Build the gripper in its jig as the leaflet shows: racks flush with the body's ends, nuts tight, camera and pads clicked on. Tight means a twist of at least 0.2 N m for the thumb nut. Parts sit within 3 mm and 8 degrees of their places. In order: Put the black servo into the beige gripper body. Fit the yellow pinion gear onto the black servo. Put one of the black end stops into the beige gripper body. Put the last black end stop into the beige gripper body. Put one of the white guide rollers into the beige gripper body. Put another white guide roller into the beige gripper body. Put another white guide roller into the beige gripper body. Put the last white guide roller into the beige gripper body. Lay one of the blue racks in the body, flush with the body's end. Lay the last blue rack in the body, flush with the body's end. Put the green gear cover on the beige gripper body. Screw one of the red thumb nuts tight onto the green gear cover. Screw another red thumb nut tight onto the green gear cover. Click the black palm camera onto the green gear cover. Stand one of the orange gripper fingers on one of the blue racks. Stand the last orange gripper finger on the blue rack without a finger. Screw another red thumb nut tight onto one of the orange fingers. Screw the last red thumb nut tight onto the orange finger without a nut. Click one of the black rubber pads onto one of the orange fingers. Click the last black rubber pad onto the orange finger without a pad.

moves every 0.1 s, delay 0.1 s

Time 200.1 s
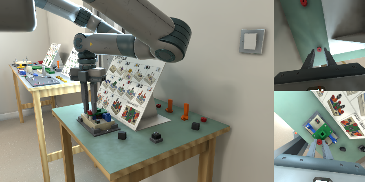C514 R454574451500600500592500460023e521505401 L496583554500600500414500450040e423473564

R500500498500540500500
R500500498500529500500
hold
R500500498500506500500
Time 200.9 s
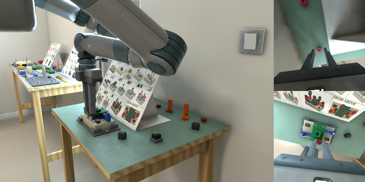C514 R454574451500600500566500425023e518511397 L496583554500600500414500450040e423473564

R500500498500517500500
R500500498500524500500e494509492
R500500498500525500500
R500500498500518500500
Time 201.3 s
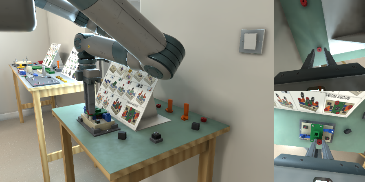C514 R454574451500600500548500412023e516514395 L496583554500600500414500450040e423473564

R500500498500510500500
hold
hold
hold
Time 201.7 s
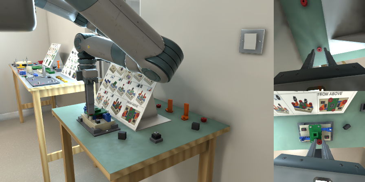C514 R454574451500600499540500408023e515515394 L496583554500600500414500450040e423473564

R500500498500481500510
R500500498500461500506
R500499499500446500500e520470519
R499499500500441501500
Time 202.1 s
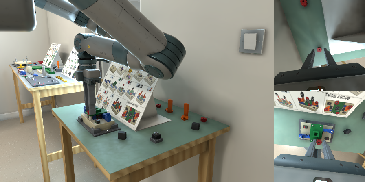C514 R454574451500600500568499426029e518511397 L497583553500600500414500450040e423473564

R499499500500440501500
R499499499500443501500e516467521
R499499499500459500500
R499498499500480500483
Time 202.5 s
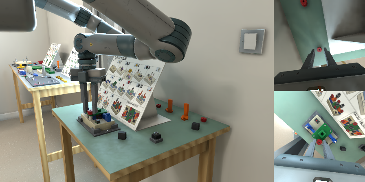C514 R454574451500600500598500482029e524501404 L497583554500600500414500450040e423473564

R499499499500505500500
R500499498500525500500
R500499498500536500500
R500499498500541500500
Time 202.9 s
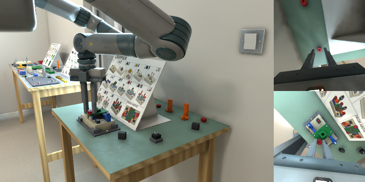C514 R454574451500600500594500466023e522504403 L496583554500600500414500450040e423473564

R500499498500542500500e490520483
R500499498500541500500
R500499498500529500500
R500499499500516500500
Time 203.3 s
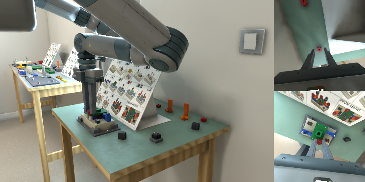C514 R454574451500600500570500429023e519510398 L496583554500600500414500450040e423473564

hold
hold
hold
R500499498500509500500
R500499498500518500500
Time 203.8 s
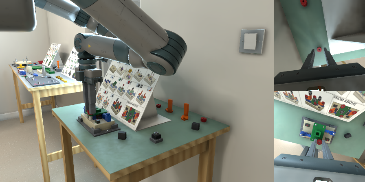C514 R454574451500600499566499425023e518511397 L496583554500600500414500450040e423473564

R500499498500525500500e494510491
R500499498500525500500
R500499498500518500500
R500499498500510500500
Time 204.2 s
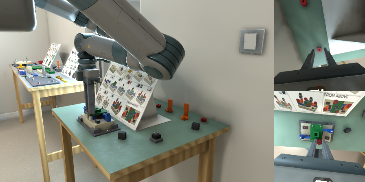C514 R454574451500600499545500411023e516515395 L496583554500600500414500450040e423473564

hold
hold
hold
R500499498500482500510
